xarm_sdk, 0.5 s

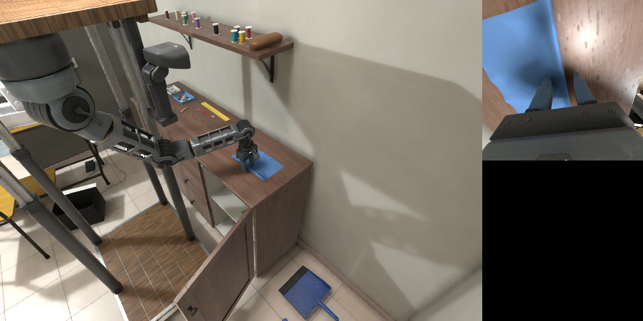R 357 566 818, 0 3 -100, 0 -100 -3, 42. Camera 1036 9 1650, -59 45 -67, 64 76 -5
arm.set_servo_cartesian([357.3, 566.1, 818.0, -178.1, 0.1, 0.0])
arm.set_gripper_position(377)

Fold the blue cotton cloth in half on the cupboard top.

arm.set_servo_cartesian([357.5, 565.8, 818.2, -178.1, 0.1, 0.0])
arm.set_gripper_position(0)
